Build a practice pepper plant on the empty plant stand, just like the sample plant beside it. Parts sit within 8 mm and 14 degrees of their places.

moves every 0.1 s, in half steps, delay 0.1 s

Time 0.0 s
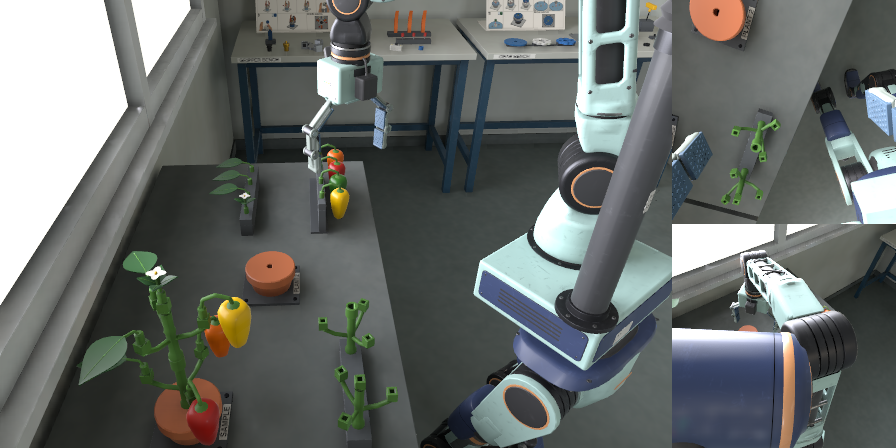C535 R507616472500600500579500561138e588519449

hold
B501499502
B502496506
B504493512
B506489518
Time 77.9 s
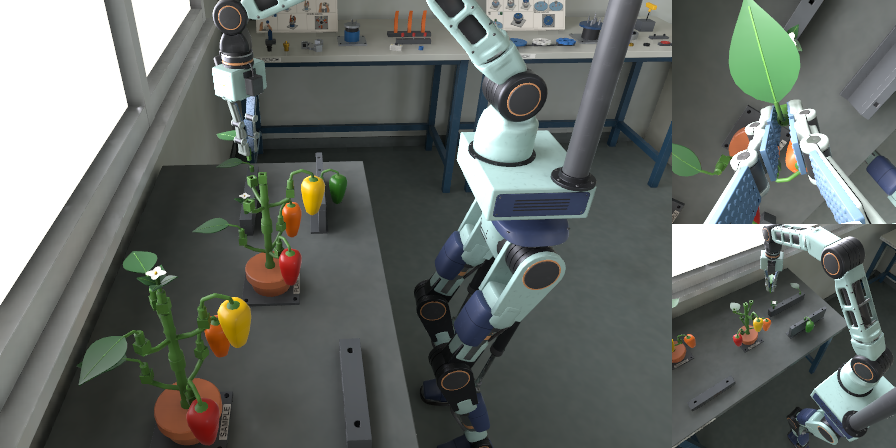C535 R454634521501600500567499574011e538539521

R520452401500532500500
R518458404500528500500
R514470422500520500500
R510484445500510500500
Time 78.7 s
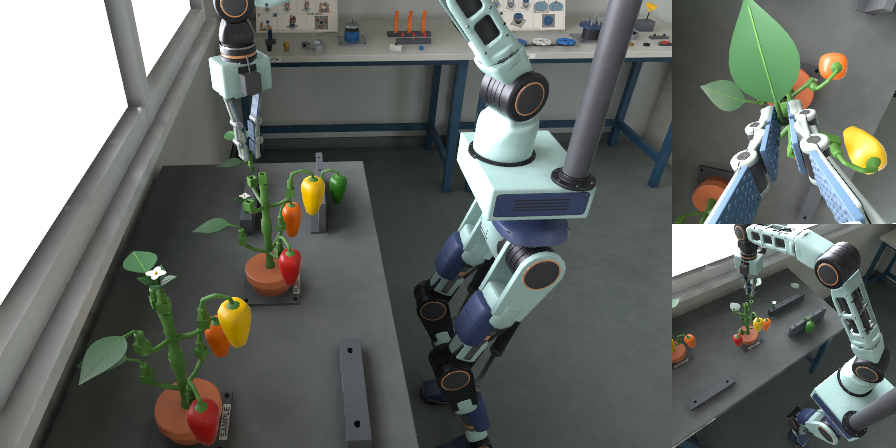C535 R458623495500600500584500554011e543537512

R500502500
R500512500500500502500
R500524500498500502500
R500526500498500502500
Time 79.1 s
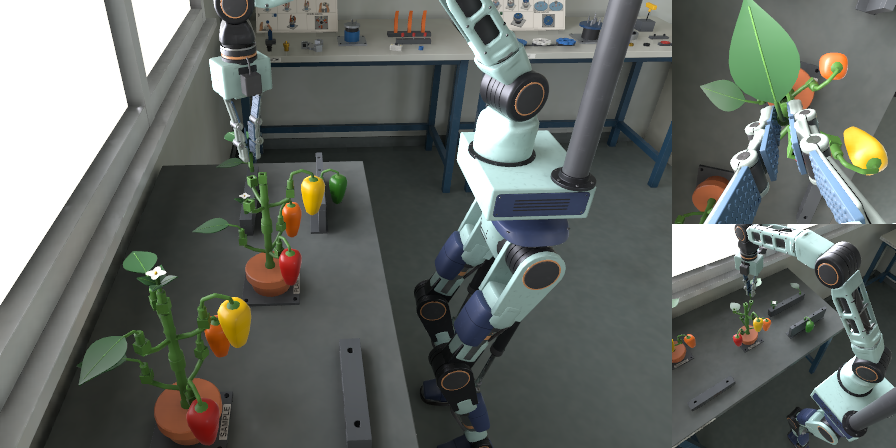C535 R458624495500600500584500554011e543537512

R500524500
R500522500
R500522500
R500522500
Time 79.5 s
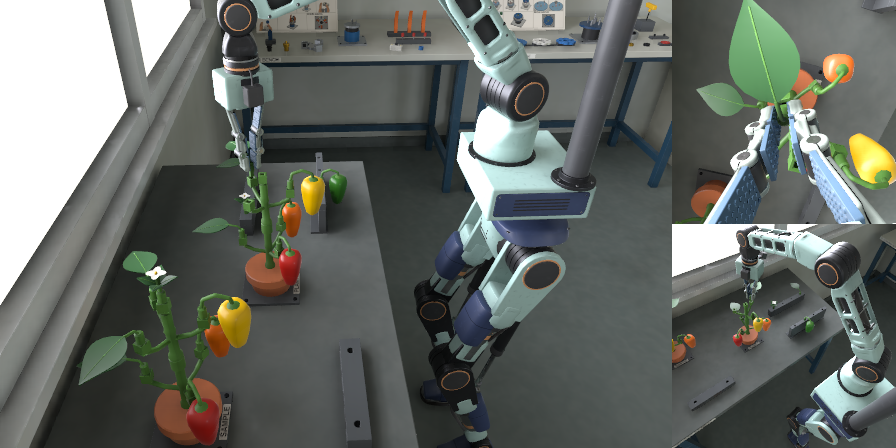C535 R458630495499600499584501554011e542538511

R500522500
hold
hold
R500504500
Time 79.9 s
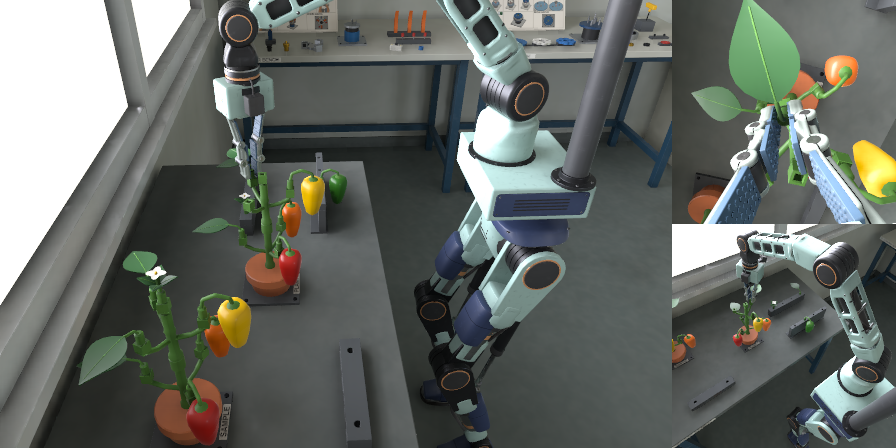C535 R458633495499600499584501554011e542538511

hold
R500504500500500500529
hold
hold
hold
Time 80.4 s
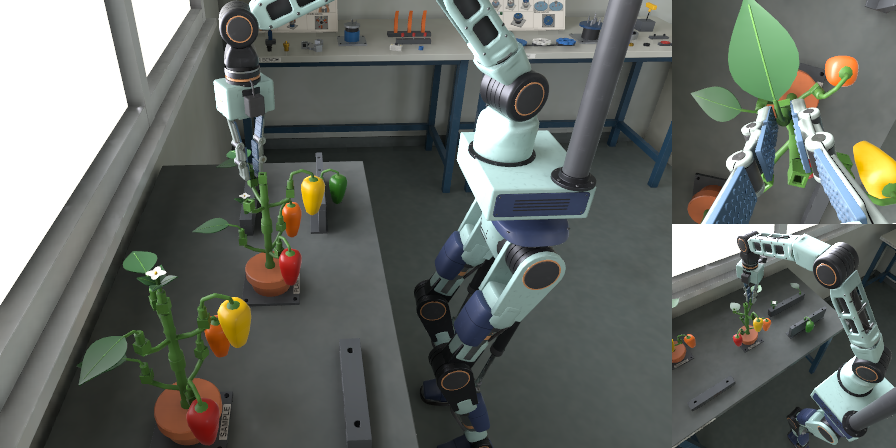C535 R458633495499600499584501554029e542538511

R500498500
hold
R500496500
R500476500
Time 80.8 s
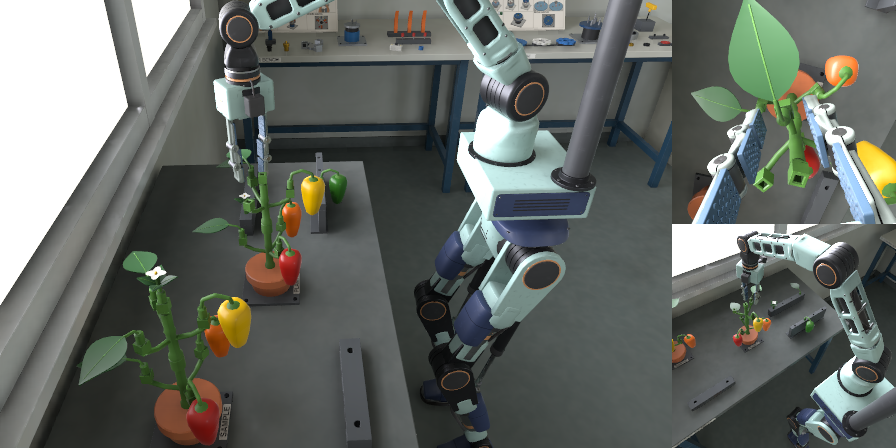C535 R458633495499600499584501554040e542538511

R500450502
R499424510500496500500
R495416527500490500500
R490442557500484500500
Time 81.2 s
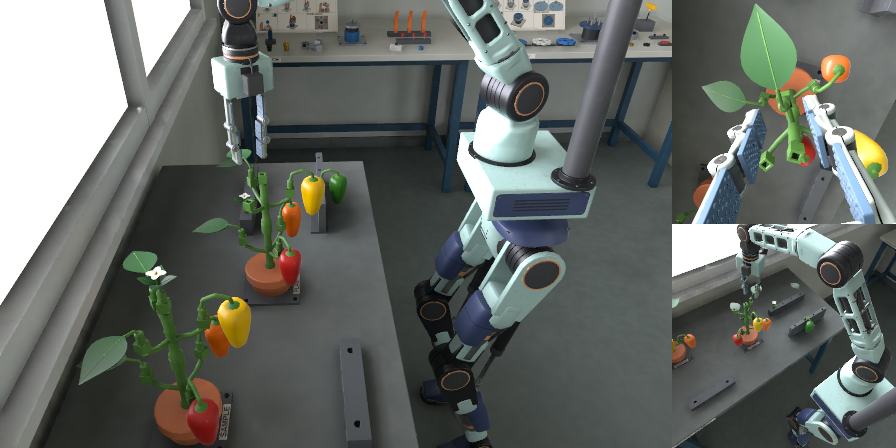C535 R458619498499600499582502557040e544536514

R487478582500482500500
R482508600500478498500
R483530602502474498500
R483544602502470500500
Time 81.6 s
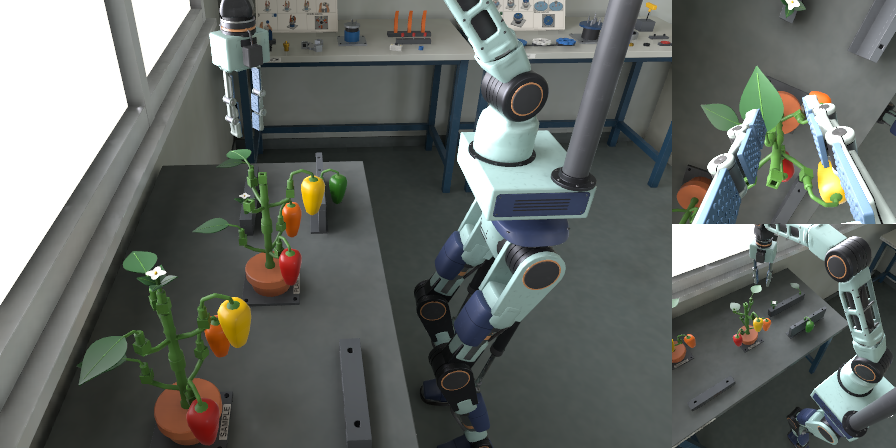C535 R455619518499600499572501570040e542536521

R484550598500470500500
R484556598500468500500
R484558594502468502500
R484560592502466502500
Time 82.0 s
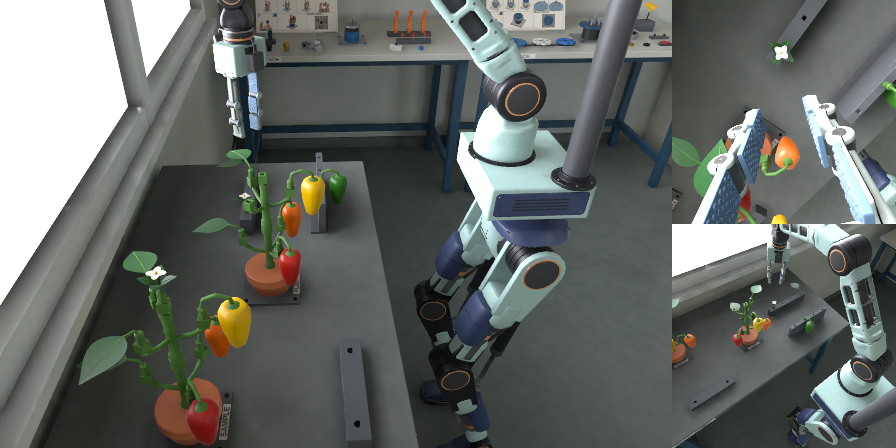C535 R451630539500600499553501585040e537540530

R486562592500466500500
R485564590500468500500
R485566590500468502500
R485566590502468502500
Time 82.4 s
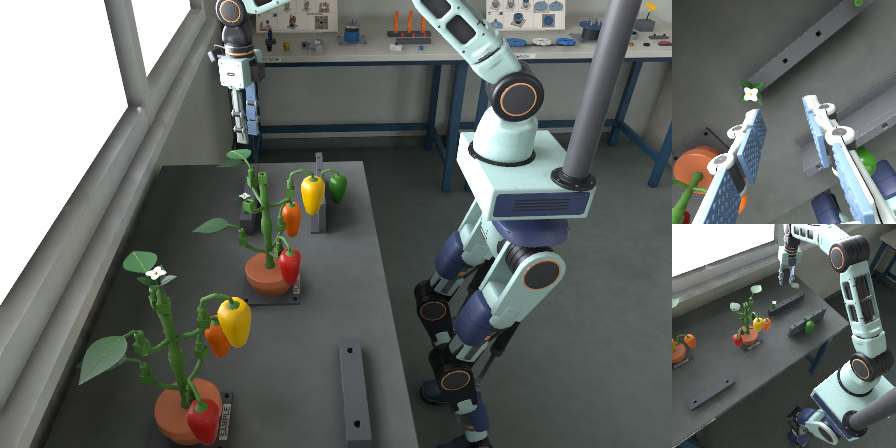C535 R449644558500600499531501595040e530547541

R485568590502470502500
R485570586500472500500
R485570586500474500500
R487572584500476502500
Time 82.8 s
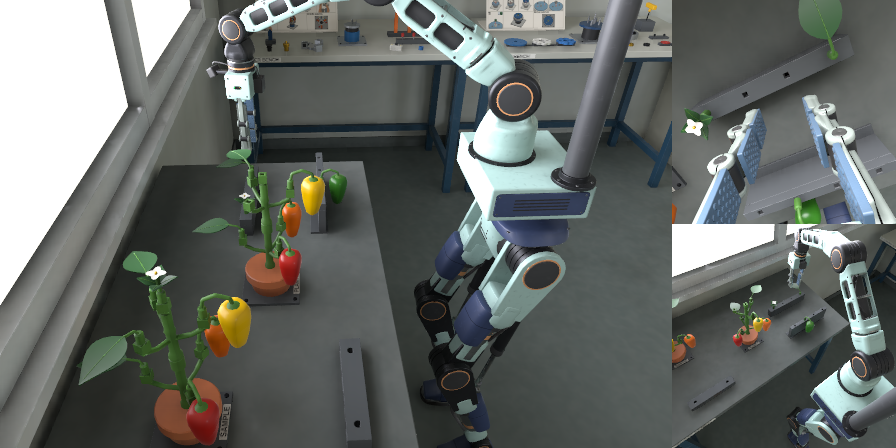C535 R445659577501600499509501600040e523559552

R486572580502478502500
R489560564502486502500
R492546543500492502500
R496524523
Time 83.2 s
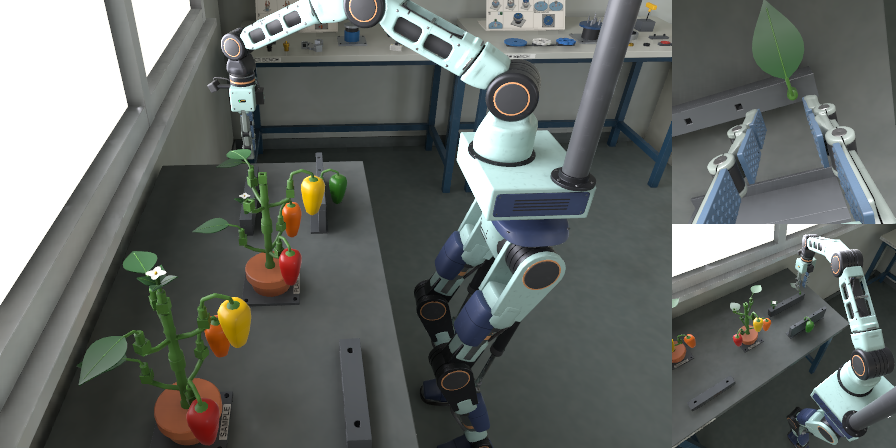C535 R443672591500600499497501600040e519571561

hold
hold
R500500498
R500502500
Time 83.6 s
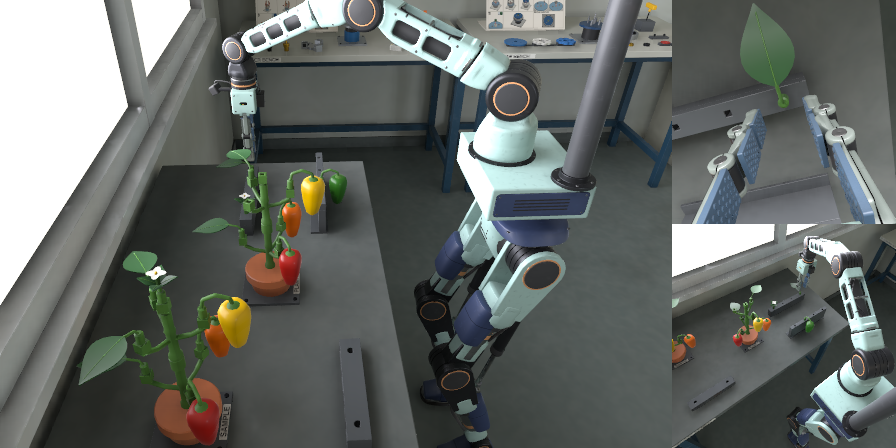C535 R443673592500600500497500600040e519572561

R500514498502500498500
R498528498501498494500
R498540498501498494500
R500544500501498494500
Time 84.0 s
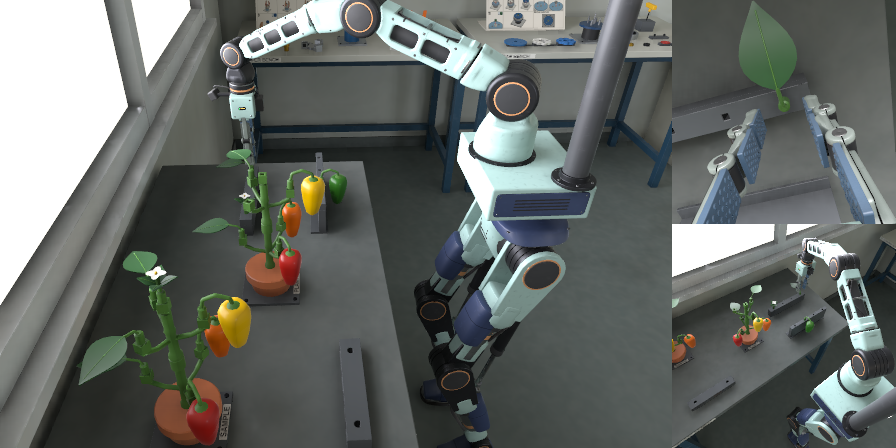C535 R443679592503600500496500600040e517577561

R502538500
R500526500
R500512502
hold
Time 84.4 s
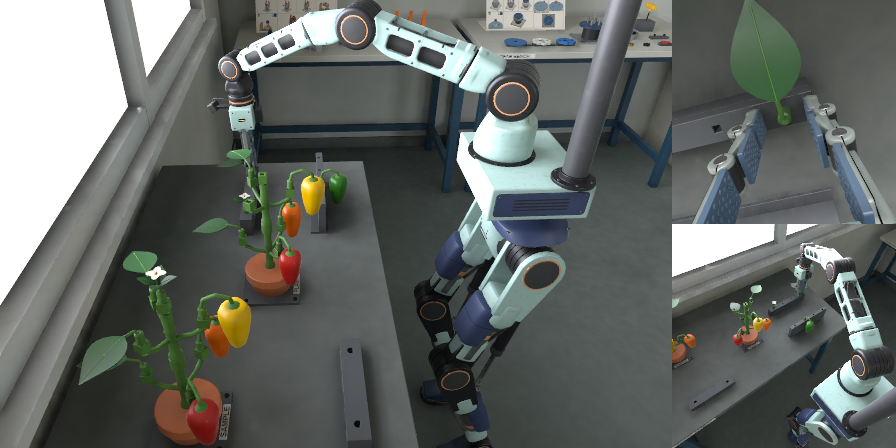C535 R443684592505600501495499600040e515581561

R500500500
hold
R500500500500500500460
R500500500
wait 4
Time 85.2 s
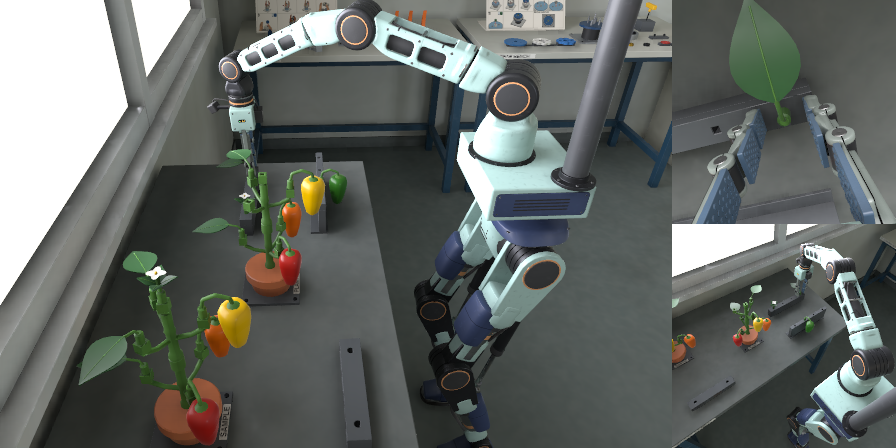C535 R443685592505600501495499600038e515581561

hold
hold
hold
hold
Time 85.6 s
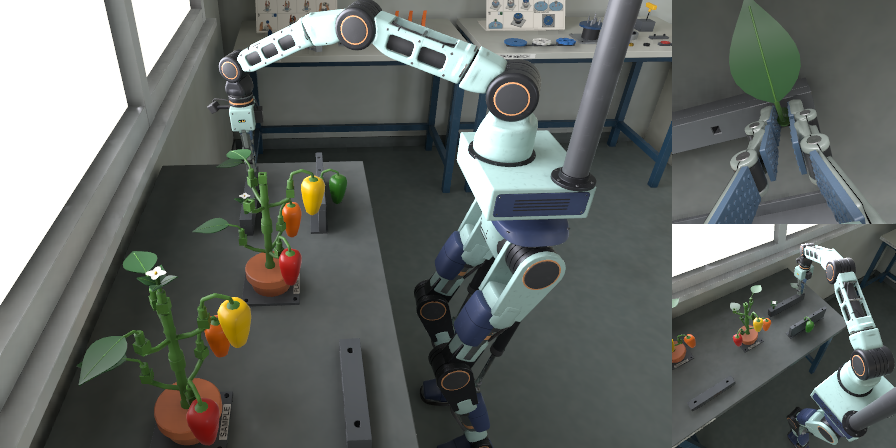C535 R443685592505600501495499600011e515581561

R500496500
R500476500
R500450498
R503426488500498500500
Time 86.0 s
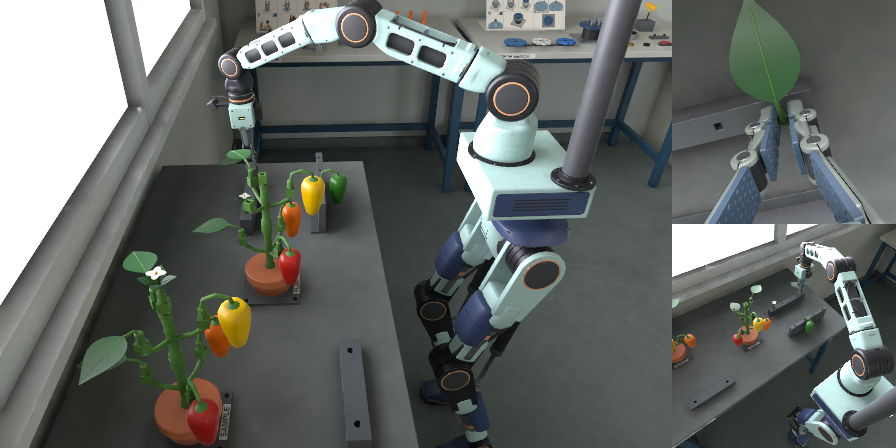C535 R443679592504600501495499600011e516578561

R505414471498494500500
R507410451498488500500
R509416433500484500500
R510420423500482498500
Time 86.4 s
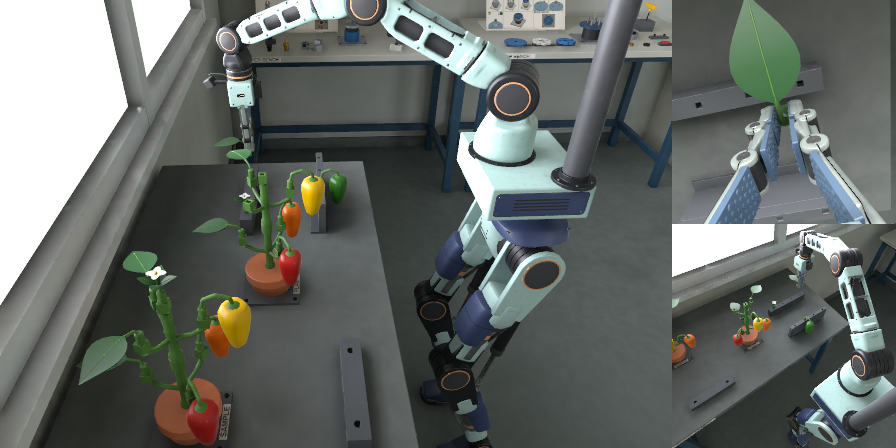C535 R444661582503600501488500599011e521563555

R512424420498480498500
R511426418498476500500
R513428418498476500500
R513430414498474500500
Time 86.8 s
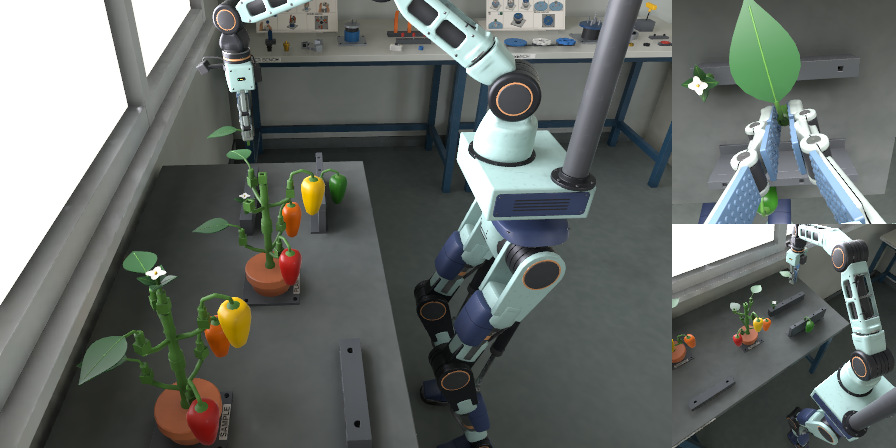C535 R447644564502600501471500596011e528551547

R513434414498474498500
R511434410498472500500
R512436408500470500500
R515440410500472500500
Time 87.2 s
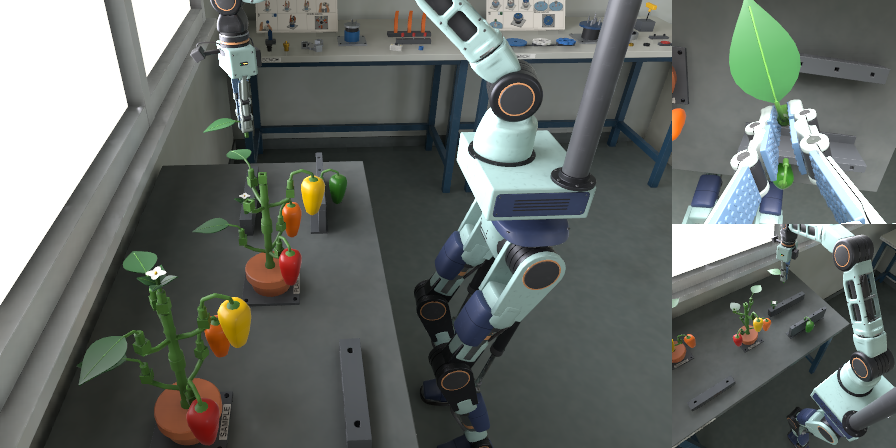C535 R449630545502600501452500588011e534543539

R514444406498472500500
R514448404498472500500
R514452402498472500500
R513458398498472500500
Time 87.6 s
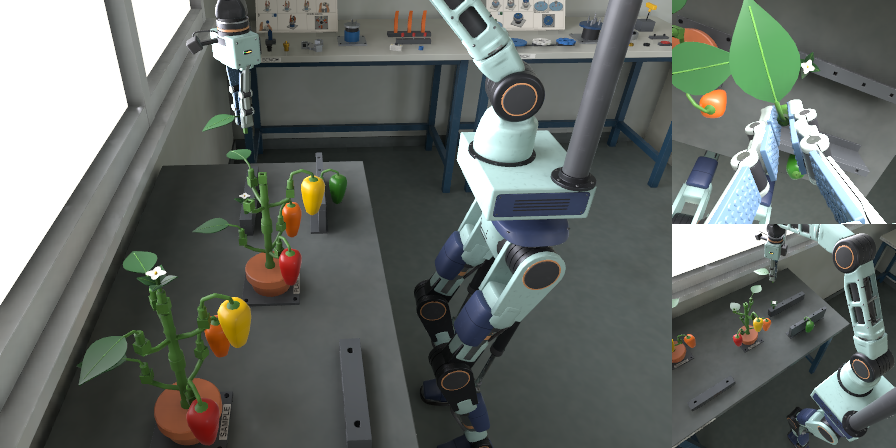C535 R452619525501600500434501576011e538538532

R513464396500472500500
R515472394500474502500
R517482394498476502500
R517494392498476500500
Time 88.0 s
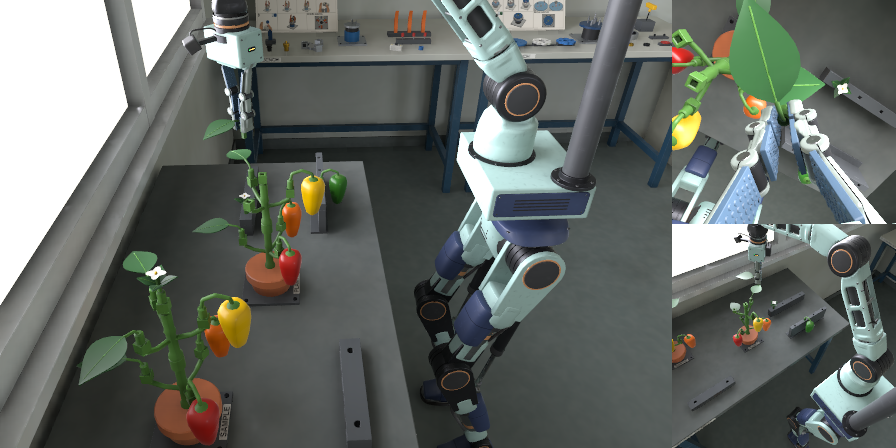C535 R455612502500600500421500561011e540537524

R515508392500478500500
R513530396500482500500
R512542404498484502500
R510544427498488502500
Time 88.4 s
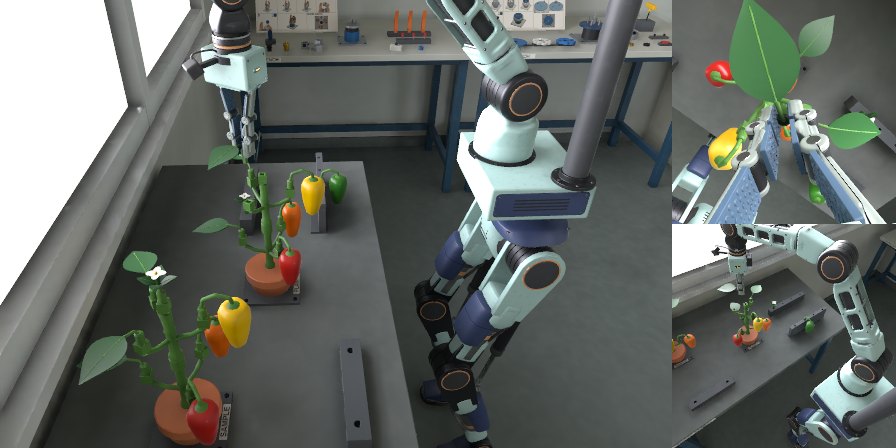C535 R458618479500600501413499549011e538540515

R507538451498492500500
R504522477
R501508494
hold
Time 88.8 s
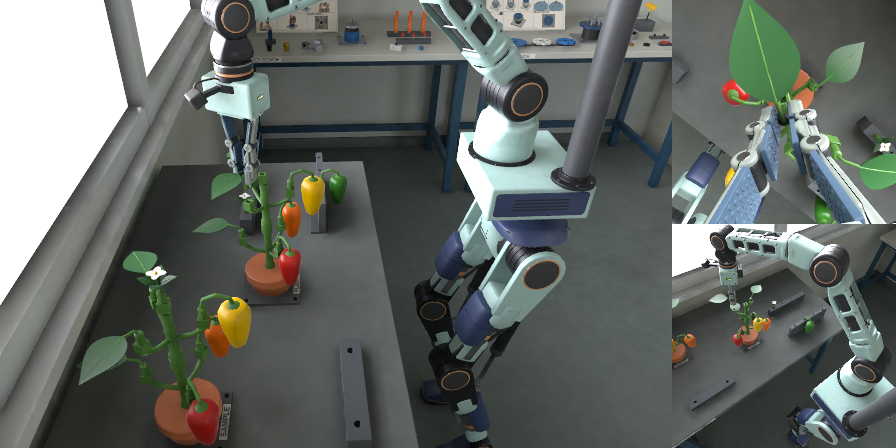C535 R459623473500600500411500546011e537542513

hold
R500512500
R502524500
R502528500
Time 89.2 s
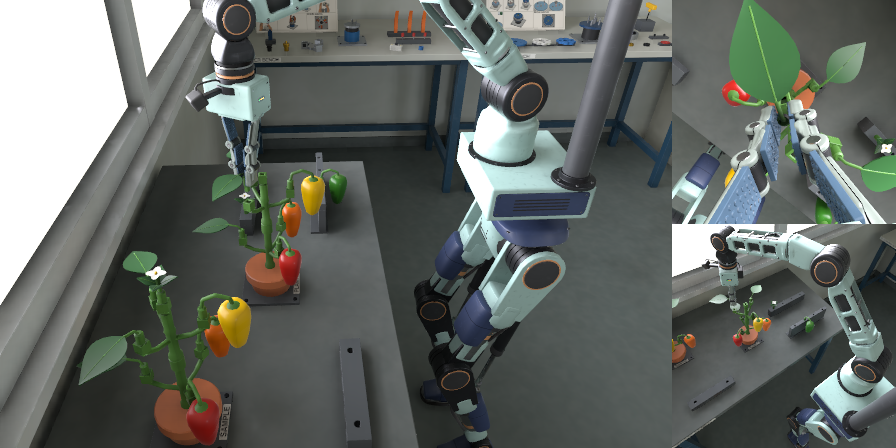C535 R459625473500600500411500546011e536542513

R500524500498502500500
R500522500
R500520500
R500520500
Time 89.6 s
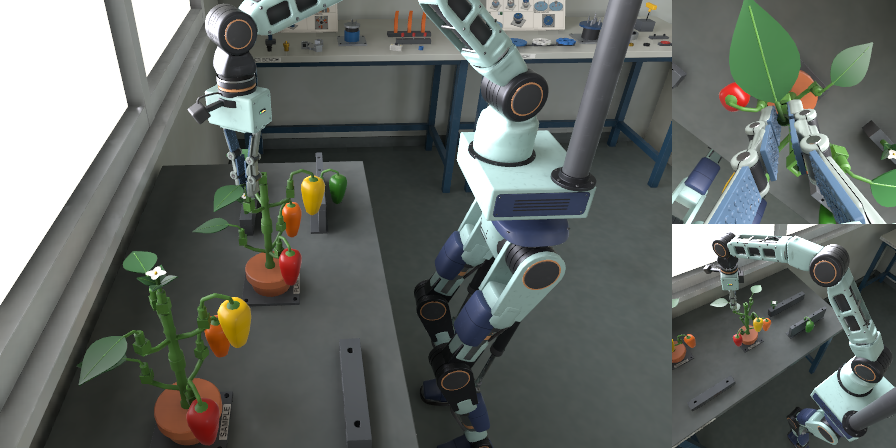C535 R459630473500600499411500547011e536543513

R500520500
R500514500
hold
hold
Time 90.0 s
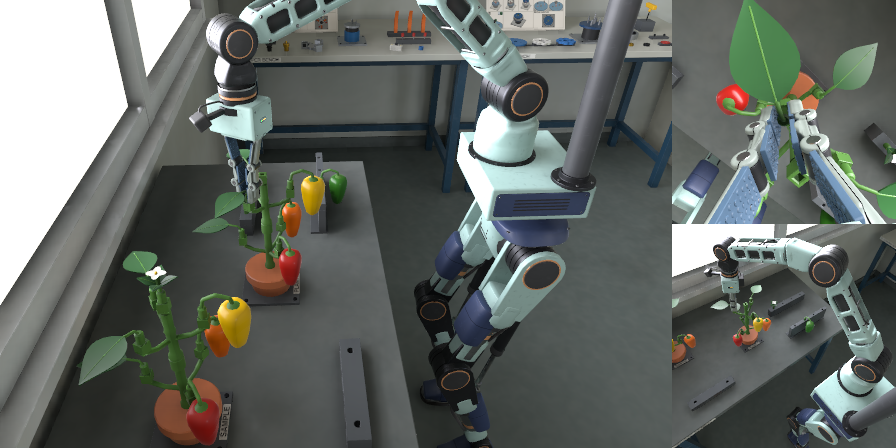C535 R459633473500600499411500546011e535543513

R500502500500500500540
R500502500500500500540
R500502500500500500540
R500500500500500500536
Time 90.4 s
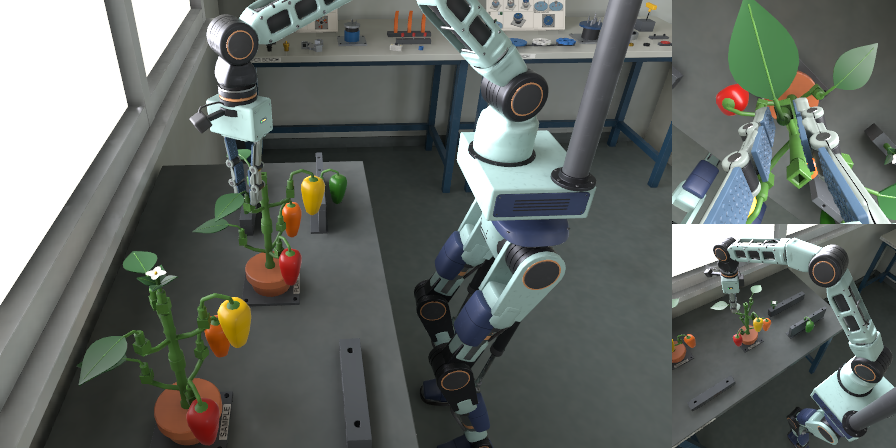C535 R459633473500600499411500547035e535543513

hold
hold
hold
hold
R500488500
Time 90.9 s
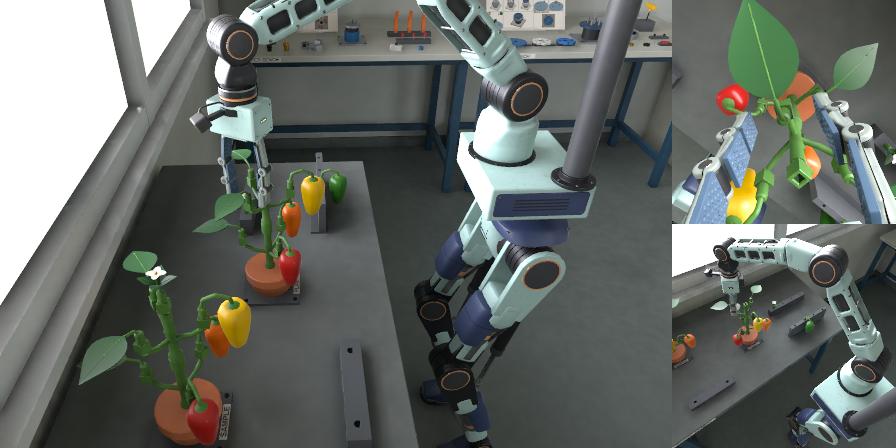C535 R459633473500600499411500546058e535543513

R500464500
R505440508
R512420519500502500500
R515422543500504500500
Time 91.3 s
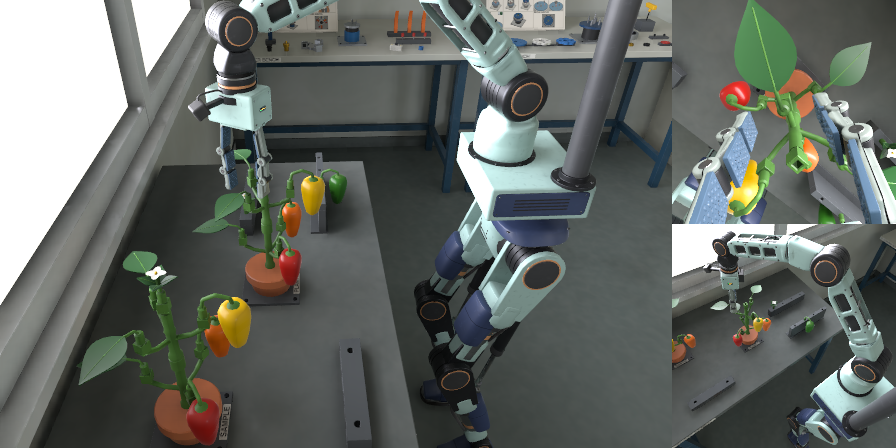C535 R460626473499600499411500546058e537542514

R512438571500506500500
R506464594502506498500
R499486607502508498500
R493508609500508498500
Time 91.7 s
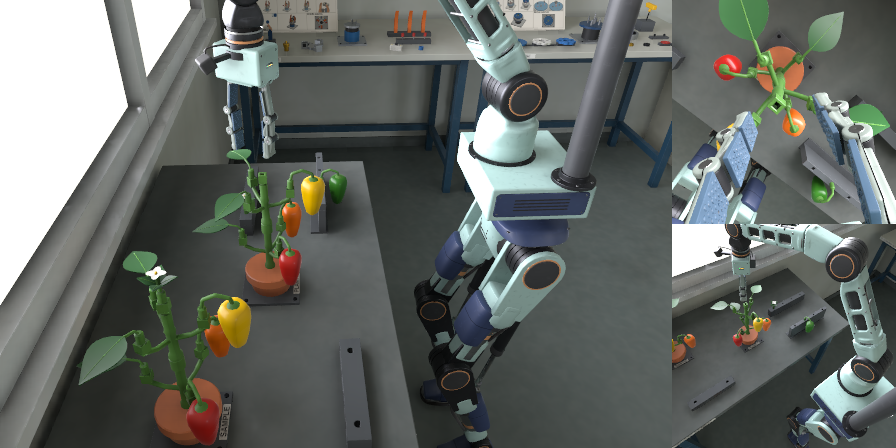C535 R462612490499600499414500550058e545534523

R489522604500508500500
R484536600502510500500
R482546596502510500500
R479556591500510498500
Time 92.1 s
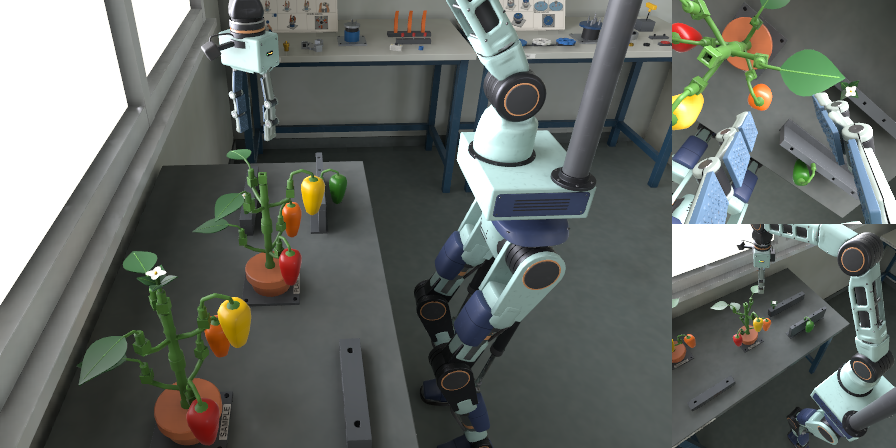C535 R460618512500600499417500556058e545533530

R479564583500510500500
R476574575502510500500
R475582567502510500500
R472588555500510502500
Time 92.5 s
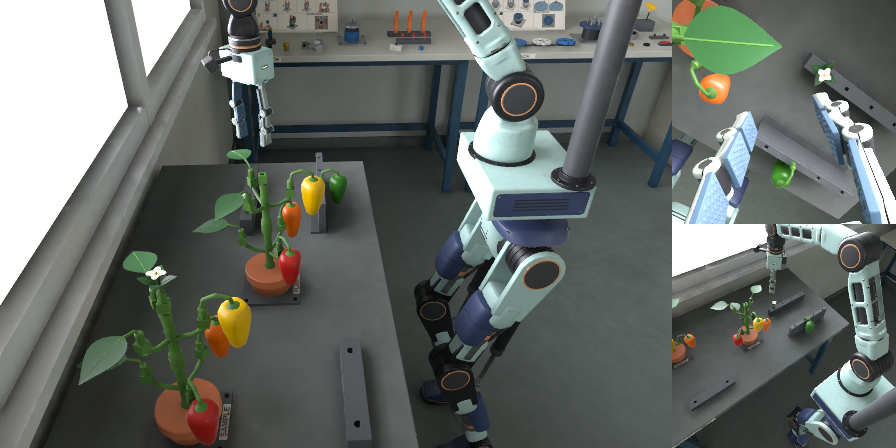C535 R455633530501600500422501562058e538539536

R473594545500510502500
R471598533500508502500
R470602523502506502500
R475590513502504502500
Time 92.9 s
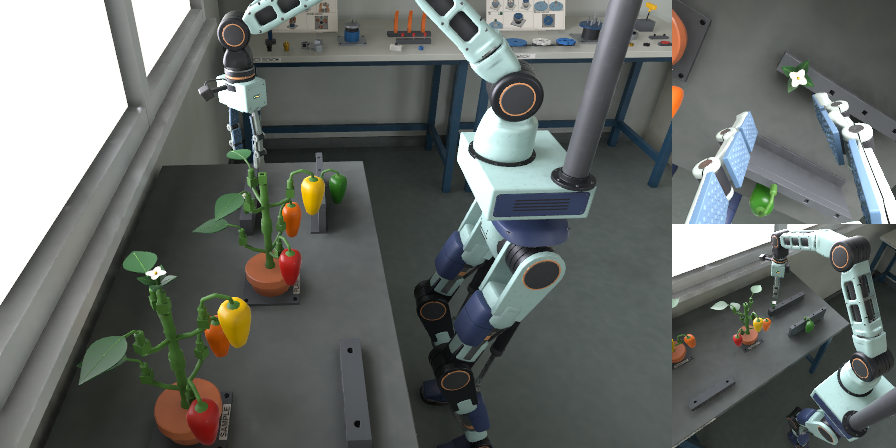C535 R449654539500600499426501567058e528549539

R480572502500504502500
R488544499
R494518499
hold
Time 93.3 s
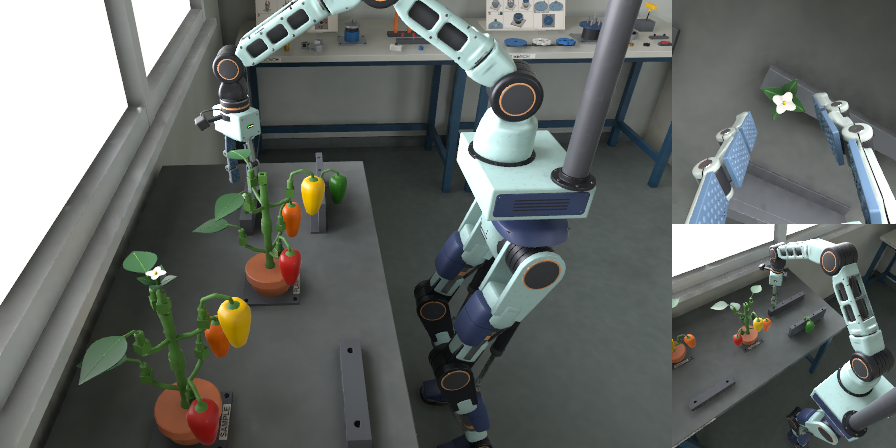C535 R445667540500600500427500569058e523556540

hold
hold
R502514500
R502530500500498500500
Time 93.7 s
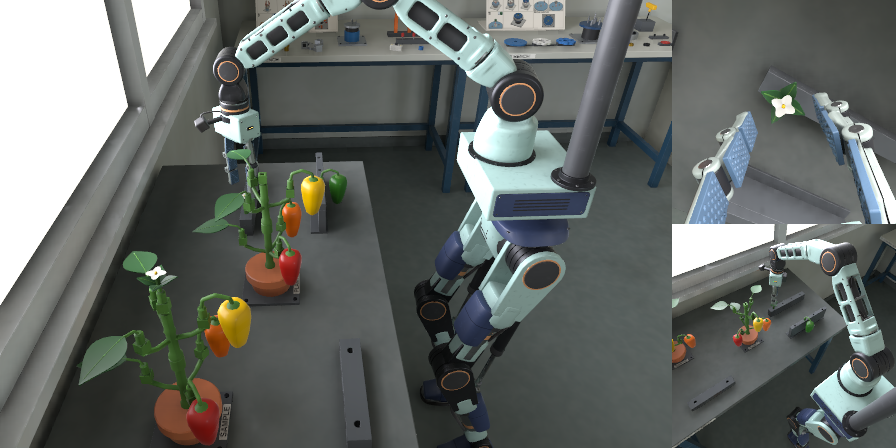C535 R445667540499600500427500569058e523555539

R500542500
R498542500500498500500
R500534500
R500524500
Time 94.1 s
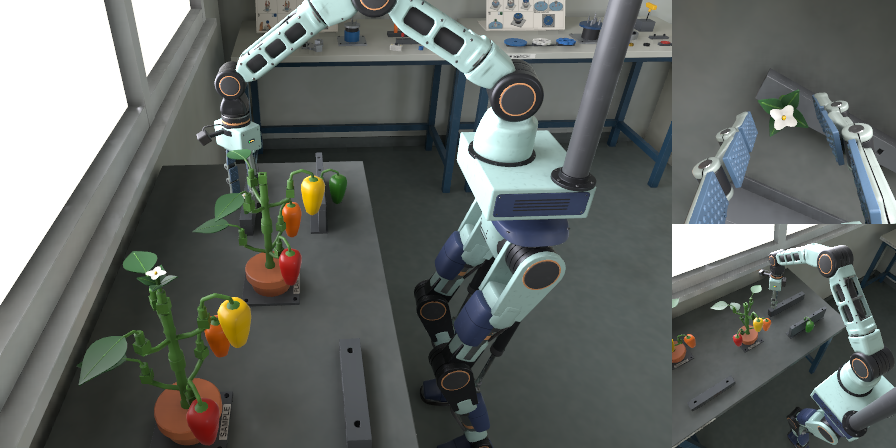C535 R445676540500600500426500568058e520560540

R500512500
hold
R500500500
hold
R500500500500500500469
hold
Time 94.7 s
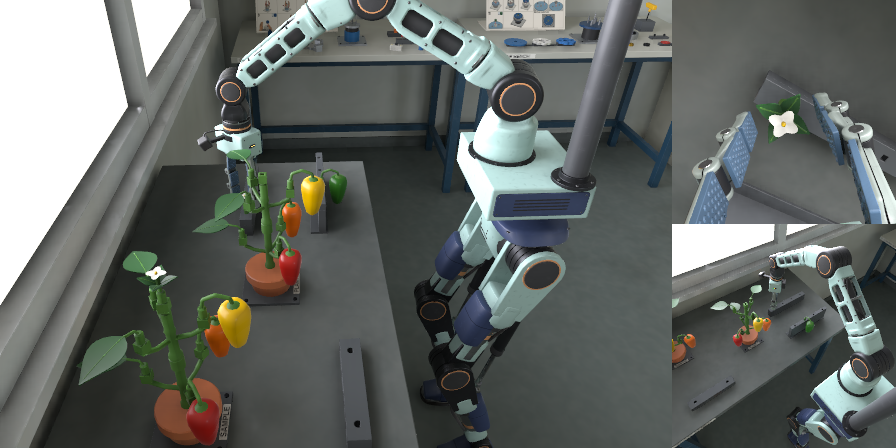C535 R445678540500600500426500568058e520561540

hold
hold
hold
hold
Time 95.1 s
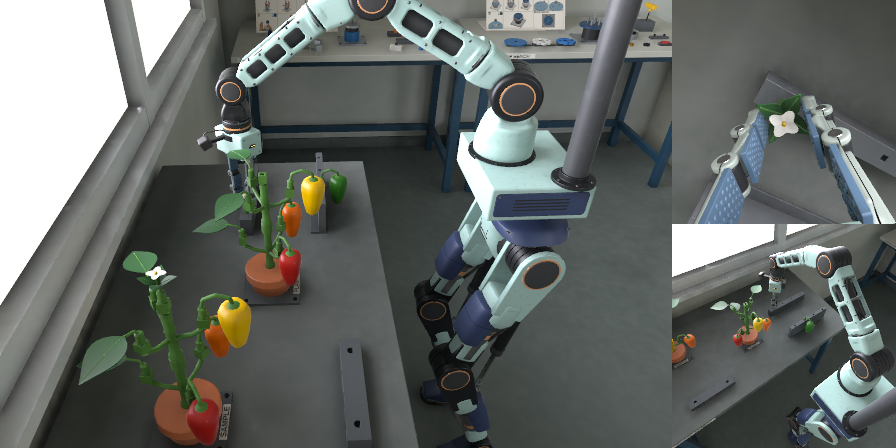C535 R445678540500600500426500568035e520561540

R500496500
R500478500
R502454500500500500490
R508426501
